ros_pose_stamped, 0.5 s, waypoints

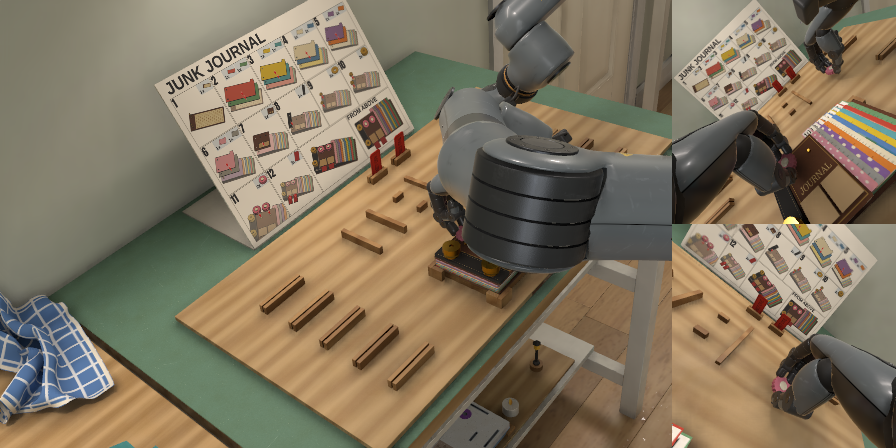R 580 -154 847, 1 0 -100, 98 -21 1, 20, tips 17 29 123, 25 65 124, 6 65 124, -13 42 57. L 500 76 877, 0 0 -100, -94 35 0, 18, tips 17 -29 123, 25 -63 124, 6 -63 124, -13 -42 57. Base. Camera 117 865 1581, 49 -63 -61, -84 -52 -14
right_pose: {position: {x: 0.5804, y: -0.1536, z: 0.8472}, orientation: {x: 0.778, y: 0.629, z: 0.002, w: 0.003}}
right_gripper: {position: 0.0198}
right_thumb: {thumb_x: 0.0166, thumb_y: 0.0290, thumb_z: 0.1233}
right_index: {index_x: 0.0252, index_y: 0.0650, index_z: 0.1242}
right_middle: {middle_x: 0.0056, middle_y: 0.0655, middle_z: 0.1244}
right_ring: {ring_x: -0.0135, ring_y: 0.0421, ring_z: 0.0570}
left_pose: {position: {x: 0.4996, y: 0.0757, z: 0.8769}, orientation: {x: 0.572, y: -0.821, z: -0.002, w: 0.000}}
left_gripper: {position: 0.0177}
left_thumb: {thumb_x: 0.0170, thumb_y: -0.0291, thumb_z: 0.1230}
left_index: {index_x: 0.0250, index_y: -0.0634, index_z: 0.1240}
left_middle: {middle_x: 0.0056, middle_y: -0.0632, middle_z: 0.1241}
left_ring: {ring_x: -0.0135, ring_y: -0.0421, ring_z: 0.0571}
base: {forward: 0.0000, left: 0.0000, turn_left: 0.000}

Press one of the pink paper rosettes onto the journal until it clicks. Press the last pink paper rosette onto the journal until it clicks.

right_pose: {position: {x: 0.5804, y: -0.1536, z: 0.8472}, orientation: {x: 0.773, y: 0.634, z: 0.003, w: 0.002}}
right_gripper: {position: 0.0051}
right_thumb: {thumb_x: 0.0176, thumb_y: 0.0435, thumb_z: 0.1194}
right_index: {index_x: 0.0246, index_y: 0.0584, index_z: 0.1226}
right_middle: {middle_x: 0.0056, middle_y: 0.0589, middle_z: 0.1220}
right_ring: {ring_x: -0.0132, ring_y: 0.0413, ring_z: 0.0575}
left_pose: {position: {x: 0.5002, y: 0.0766, z: 0.8703}, orientation: {x: 0.572, y: -0.820, z: -0.002, w: 0.001}}
left_gripper: {position: 0.0034}
left_thumb: {thumb_x: 0.0181, thumb_y: -0.0420, thumb_z: 0.1197}
left_index: {index_x: 0.0241, index_y: -0.0572, index_z: 0.1220}
left_middle: {middle_x: 0.0056, middle_y: -0.0572, middle_z: 0.1217}
left_ring: {ring_x: -0.0132, ring_y: -0.0409, ring_z: 0.0581}
base: {forward: -0.0001, left: 0.0000, turn_left: 0.001}
